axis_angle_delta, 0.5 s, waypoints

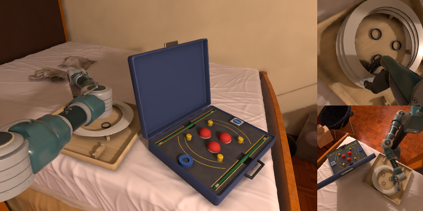R 672 -8 36, 0 67 -74, 0 -74 -67, 27, tips 15 25 124, 23 68 125, 6 68 125, -10 40 66, -21 39 60. Base. Camera -179 -452 648, 85 2 -53, 5 -100 4

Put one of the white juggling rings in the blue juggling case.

position: 0.0 0.2 0.0; gripper: 1.8; thumb: 0.0 0.5 0.0; index: 0.0 -0.4 0.0; middle: 0.0 -0.5 0.0; ring: 0.0 0.0 0.0; little: 0.0 0.0 0.0
base: 0.0 -0.1 0.0
